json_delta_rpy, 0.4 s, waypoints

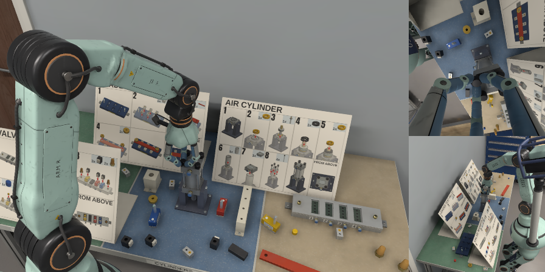R 342 -175 220, -1 0 -100, 67 -75 -1, 13, tips 0 -15 146, 13 7 146, -12 6 146. Base. Camera -355 -417 979, 72 18 -67, 25 -97 0

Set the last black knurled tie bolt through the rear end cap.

{"arm": {"position": {"x": 0.4, "y": 0.5, "z": 0.1}, "rotation": {"roll": -0.1, "pitch": 0.1, "yaw": -48.7}, "grip": 0.00, "thumb": {"thumb_x": 0.0, "thumb_y": 10.6, "thumb_z": -5.5}, "index": {"index_x": -13.0, "index_y": -7.0, "index_z": -8.0}, "middle": {"middle_x": 9.0, "middle_y": -6.0, "middle_z": -5.0}}, "base": {"forward": 0.1, "left": 0.0, "turn_left": 0.0}}
